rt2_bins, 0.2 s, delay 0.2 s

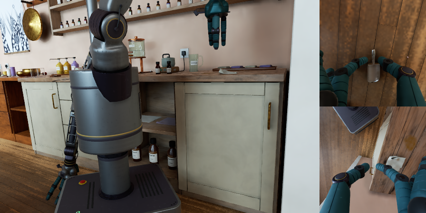R 616 -51 1074, -1 0 -100, 52 86 0, 21, tips 0 -26 232, 37 163 208, 0 23 235, -37 156 213. L -360 517 45, -19 14 -97, 59 81 0, 35, tips 0 33 232, 37 -164 206, 0 -30 234, -37 -156 214. Camera -14 -1203 992, 24 95 -20, 97 -25 -5

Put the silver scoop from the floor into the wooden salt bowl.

0 128 128 128 128 128 128 228 128 128 128 128 128 128 128 128 128 128 128 128 128 128 128 128 128 128 210 128 128 128 128 128 128 128 128 128 128 128 128
